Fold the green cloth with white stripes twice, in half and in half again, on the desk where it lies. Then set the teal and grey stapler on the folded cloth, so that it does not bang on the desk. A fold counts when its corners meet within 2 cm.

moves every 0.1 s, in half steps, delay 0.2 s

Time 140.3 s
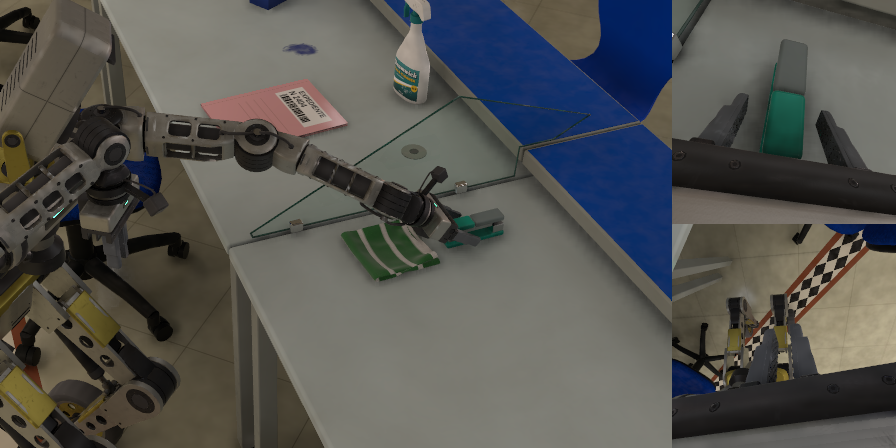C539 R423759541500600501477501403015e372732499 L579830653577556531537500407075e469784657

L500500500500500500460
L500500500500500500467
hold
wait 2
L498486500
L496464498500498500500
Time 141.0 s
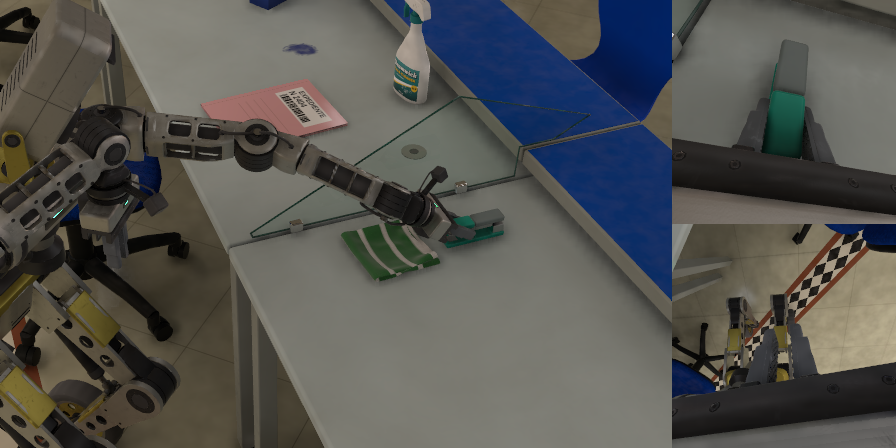C539 R423759541500600501477501403015e372732499 L579830653577556531537500407032e469784657

L484444495500492498500
L465444488500480498500
L451458485500470500500
L443478480500466500500
L439492478500464500500
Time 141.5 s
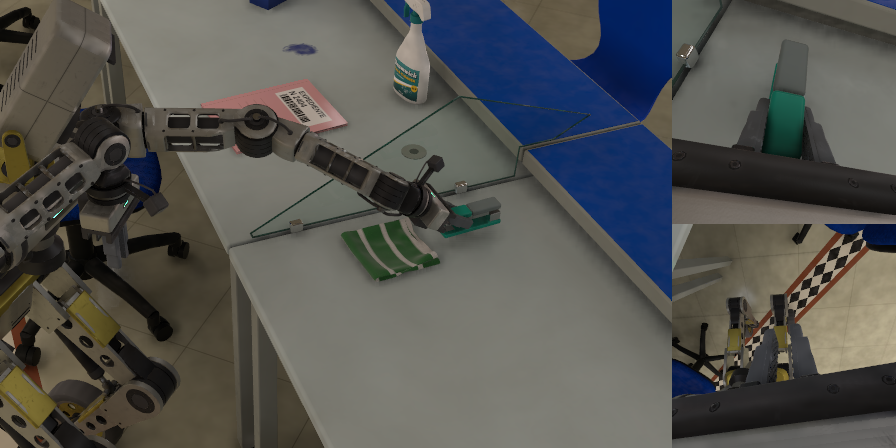C539 R423759541500600501477501403015e372732499 L573820651574556538546500411032e469775661

L439496478500464500500
L437498478500462500500
L437502478500462500500
L437506478502462500500
L439510480502464500500
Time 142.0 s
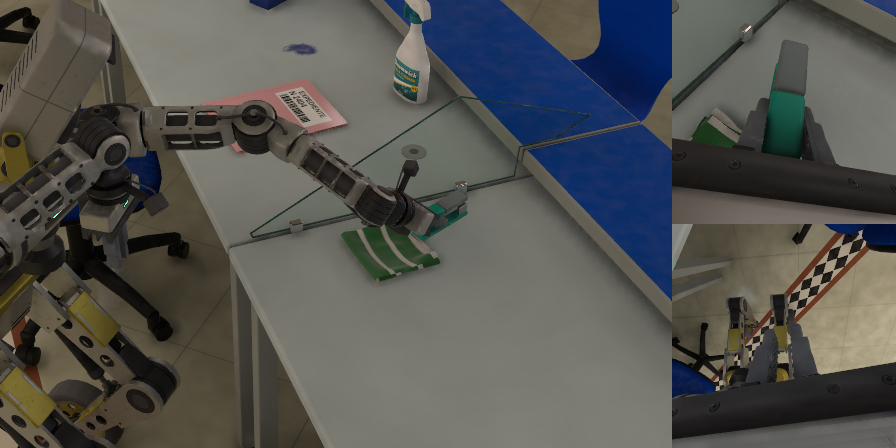C539 R423759541500600501477501403015e372732499 L557818646557556560573500431032e469773654

L439512480500464500500
L443510480500466500500
L449508481500470500500
L457506485500476500500
L471504490500482500500
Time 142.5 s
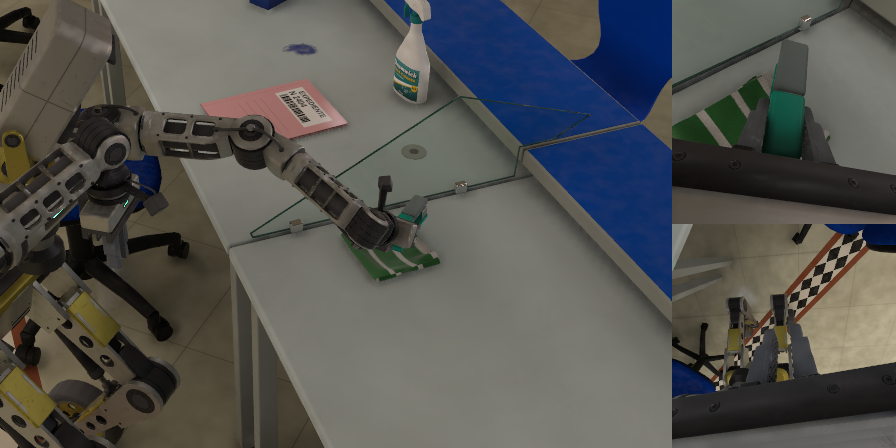C539 R423759541500600501477501403015e372732499 L542820640535556575591500458032e469776644

L486502495
hold
hold
hold
L500508498
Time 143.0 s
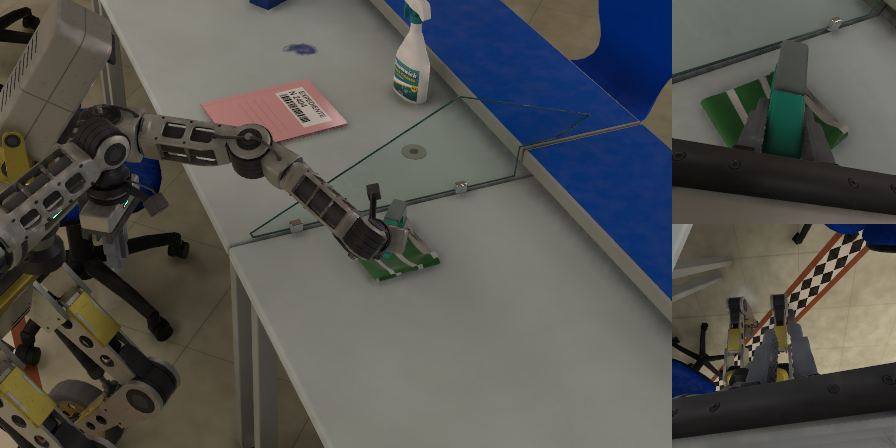C539 R423759541500600501477501403015e372732499 L537821639527556578595500467032e468777642

L500518496
L498524496502500500500
L498520498
L500516498
L500514500
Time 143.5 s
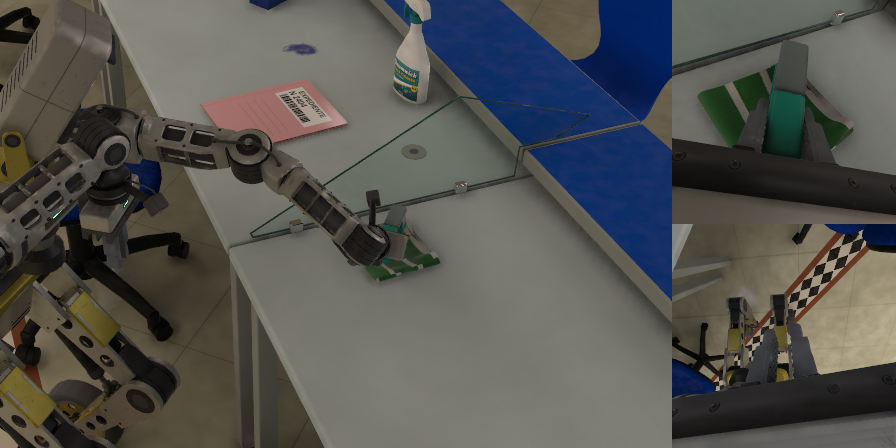C539 R423759541500600501477501403015e372732499 L536826638527556578595500467032e468780641

L500512500
L500510500
hold
hold
hold
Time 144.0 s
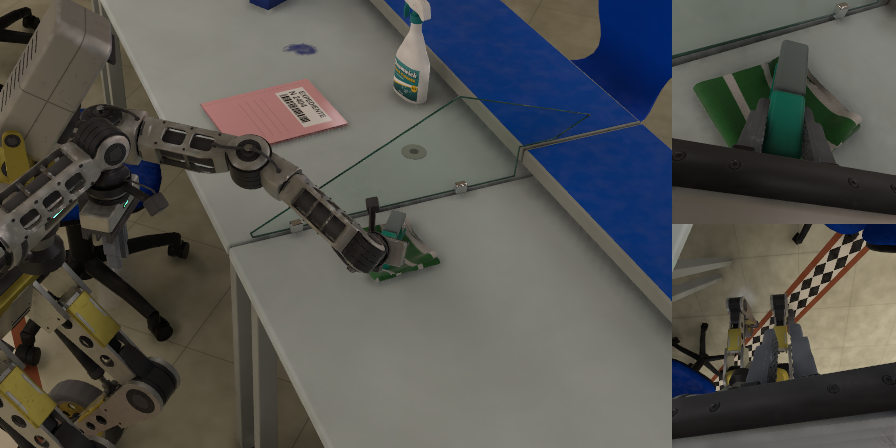C539 R423759541500600501477501403015e372732499 L536829638527556579595500467032e468782640

L500500500500500500530
hold
hold
hold
L500490498
L498472498
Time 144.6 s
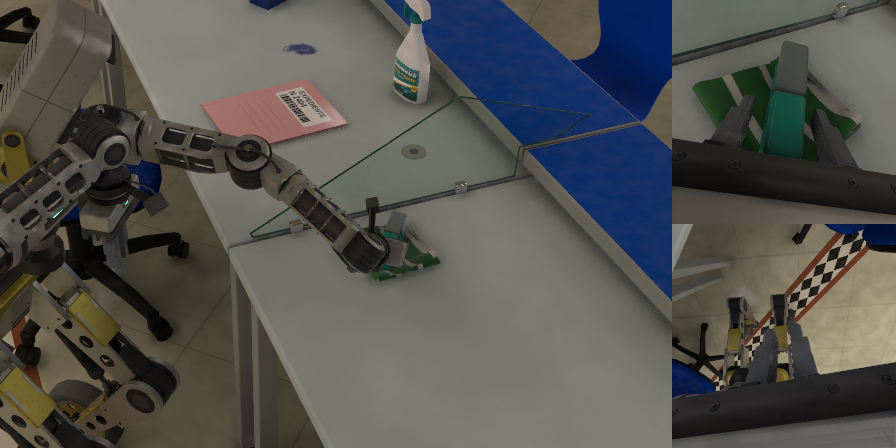C539 R423759541500600501477501403015e372732499 L536829638527556579595500467062e468782640

L496448496
L494428494498502500500
L487418487498508502500
L471418480496516504500
L459428475492524505500e496426556
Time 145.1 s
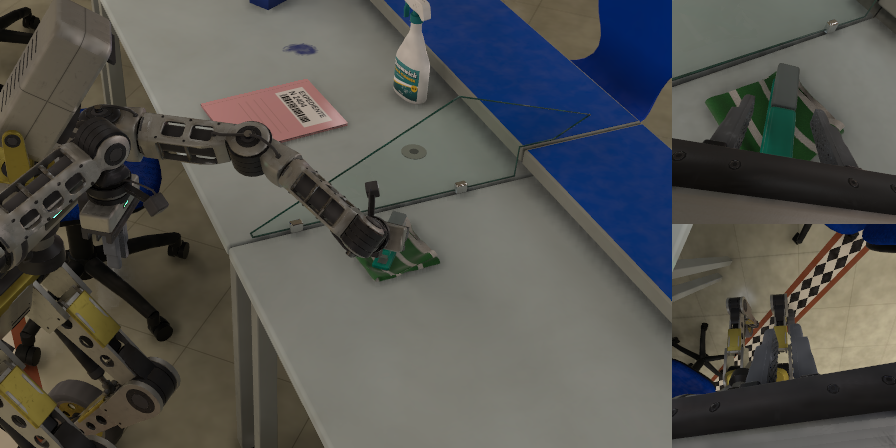C539 R423759541500600501477501403015e372732499 L535814636529557577594500465062e468772644

L452442473490530507500e491422554
L448454471492532507500e483426549
L446458469492532507500e481440545
L446460469490532507500e479448541
L450460471490530507500e476448535
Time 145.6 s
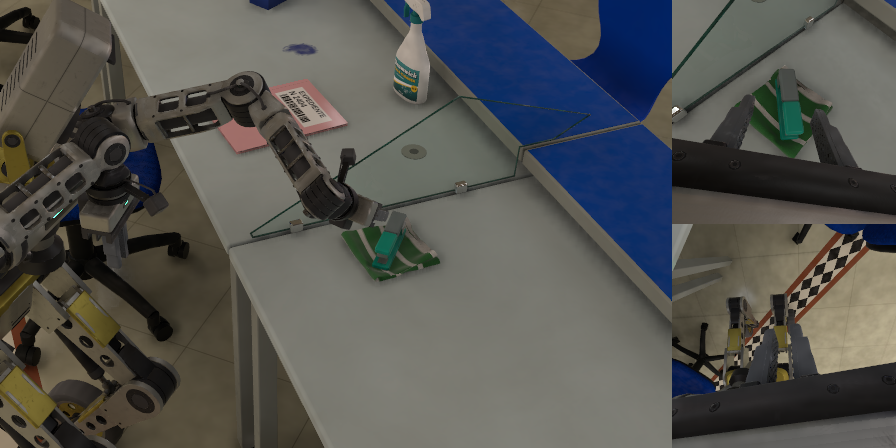C539 R423759541500600501477501403015e372732499 L522798629545564562580501441062e465754658

L454464473492526507500e478458529
L459470475494524508500
L471480482496518506500
L487490491
L498498498
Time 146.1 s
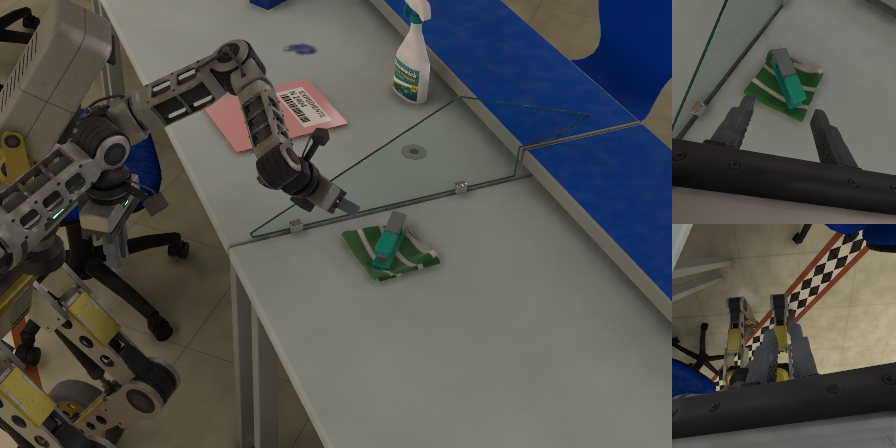C539 R423759541500600501477501403015e372732499 L511790622554570546564501423062e460744666

hold
hold
hold
hold
hold
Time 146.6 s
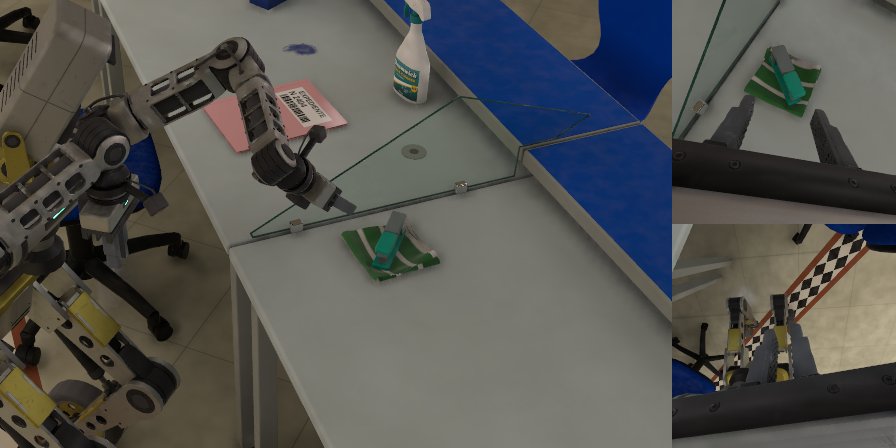C539 R423759541500600501477501403015e372732499 L510789622554571545564501423062e460744666

hold
hold
hold
hold
hold
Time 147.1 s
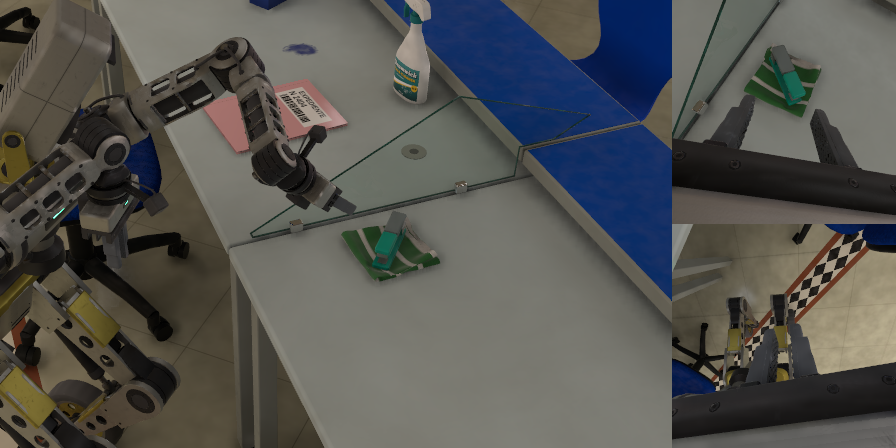C539 R423759541500600501477501403015e372732499 L510789622554571545564501423062e460744666

done
